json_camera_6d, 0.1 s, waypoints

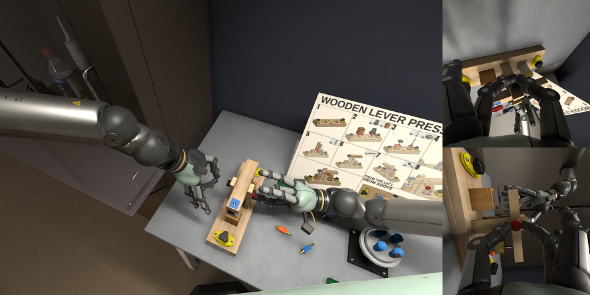R 105 130 593, -100 -8 4, 2 -61 -79, 14, tips 0 -17 144, 23 78 145, 0 15 146, -23 78 145. L -19 87 618, 54 37 76, 37 -91 18, 0, tips 0 9 144, 23 -90 138, 0 -6 146, -23 -90 138. Base. Camera 665, 0 -62 -79
{"right": {"position": [0.105, 0.130, 0.593], "rotation": [-0.085, 0.791, -0.606, 0.020, -0.606, -0.795], "gripper": 0.014, "thumb": [0.000, -0.017, 0.144], "index": [0.023, 0.078, 0.145], "middle": [0.000, 0.015, 0.146], "ring": [-0.023, 0.078, 0.145]}, "left": {"position": [-0.019, 0.087, 0.618], "rotation": [-0.755, -0.186, 0.629, 0.375, -0.909, 0.181], "gripper": 0.000, "thumb": [0.000, 0.009, 0.144], "index": [0.023, -0.090, 0.138], "middle": [0.000, -0.006, 0.146], "ring": [-0.023, -0.090, 0.138]}, "base": [0.000, 0.000, 0.000]}

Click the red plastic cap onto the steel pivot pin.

{"right": {"position": [0.105, 0.130, 0.593], "rotation": [-0.072, 0.789, -0.611, 0.026, -0.611, -0.792], "gripper": 0.017, "thumb": [0.000, -0.019, 0.144], "index": [0.023, 0.078, 0.145], "middle": [0.000, 0.016, 0.146], "ring": [-0.023, 0.079, 0.145]}, "left": {"position": [-0.020, 0.087, 0.618], "rotation": [-0.750, -0.188, 0.634, 0.375, -0.911, 0.173], "gripper": 0.000, "thumb": [0.000, 0.006, 0.143], "index": [0.023, -0.090, 0.139], "middle": [0.000, -0.002, 0.144], "ring": [-0.023, -0.090, 0.139]}, "base": [0.000, 0.000, 0.000]}
